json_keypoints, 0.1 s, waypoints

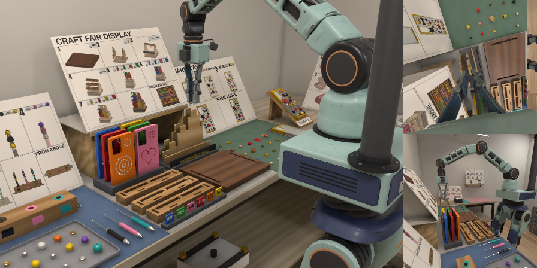R 639 -142 207, -1 2 -100, -100 -1 1, 12. Base. Camera -320 854 575, 64 -69 -34, -73 -68 0
{"arm": {"points": [640.0, -144.9, 327.4, 654.6, -142.0, 207.3, 622.6, -142.5, 207.6]}, "base": [0.0, 0.0, 0.000]}

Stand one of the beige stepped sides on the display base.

{"arm": {"points": [639.9, -146.1, 315.4, 655.9, -143.6, 195.5, 624.0, -143.9, 195.5]}, "base": [0.0, -0.5, 0.001]}
